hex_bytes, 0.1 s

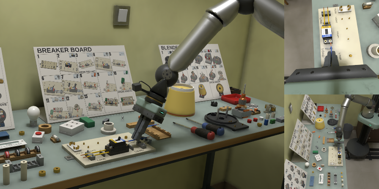R 21 454 1112, -37 89 -27, -59 0 81, 2. Camera 500, 2 27 96, 100 -9 0

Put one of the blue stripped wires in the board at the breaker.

7F17FE81D800800800FF7
